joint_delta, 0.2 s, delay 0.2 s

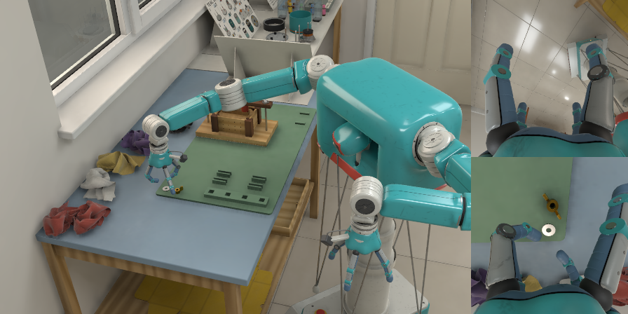R joints 67 44 -53 45 74 -87 13, 606 -395 50, 0 0 -100, 100 -3 0, 36, tips 0 -24 111, 96 0 108, 0 25 111, -93 0 111. L joints 66 92 -52 117 -77 93 -18, 384 396 217, 0 0 -100, 51 -86 0, 126, tips 0 73 123, 73 0 123, 0 -73 123, -73 0 123. Torso joints 403. Base. Camera 1036 1162 1224, -34 -75 -57, -89 45 -6

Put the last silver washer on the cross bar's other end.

R489489499484494518491501t500500500i500500500m500500500r497500497 B500500500
